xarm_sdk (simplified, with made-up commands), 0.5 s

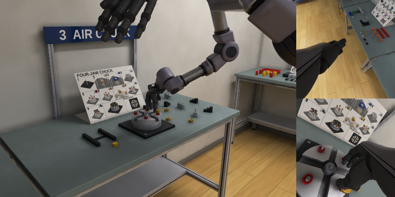R 241 -364 952, 0 0 -100, 26 -97 0, 40, tips 16 16 125, 23 71 125, 5 71 125, -11 40 66, -27 37 59. L 448 331 1402, -6 -50 -87, -78 -52 35, 29, tips 55 -104 74, 30 -143 97, 5 -154 102, -20 -144 98, -44 -120 88. Base. Camera 556 882 1410, -22 -93 -30, -97 23 1
right.set_servo_cartesian([240.5, -364.5, 952.0, 179.9, 0.1, 14.9])
right.set_gripper_position(352)
right.move_thumb(16.0, 16.0, 125.2)
right.move_index(22.6, 70.7, 125.3)
right.move_middle(5.0, 70.7, 124.9)
right.move_ring(-11.3, 40.1, 66.1)
right.move_little(-27.0, 37.5, 59.5)
left.set_servo_cartesian([447.6, 331.0, 1402.4, 158.0, -20.9, -47.8])
left.set_gripper_position(260)
left.move_thumb(55.2, -103.9, 74.1)
left.move_index(30.3, -143.0, 96.7)
left.move_middle(5.0, -153.6, 102.1)
left.move_ring(-20.1, -144.3, 97.9)
left.move_little(-43.7, -119.8, 88.4)
base.move(0.0, 0.0, 0.0)

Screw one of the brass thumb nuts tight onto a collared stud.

right.set_servo_cartesian([201.7, -366.0, 952.0, 179.8, 0.1, 14.9])
right.set_gripper_position(276)
right.move_thumb(15.4, 24.4, 124.2)
right.move_index(23.0, 70.7, 125.3)
right.move_middle(5.0, 70.3, 124.9)
right.move_ring(-11.5, 40.0, 66.2)
right.move_little(-27.2, 37.5, 59.3)
left.set_servo_cartesian([447.1, 330.8, 1402.0, 158.0, -20.9, -47.8])
left.set_gripper_position(258)
left.move_thumb(55.2, -103.9, 74.2)
left.move_index(30.7, -142.6, 97.5)
left.move_middle(5.0, -153.3, 102.3)
left.move_ring(-19.9, -144.2, 98.2)
left.move_little(-44.5, -121.8, 85.5)
base.move(-0.1, -0.1, 0.0)
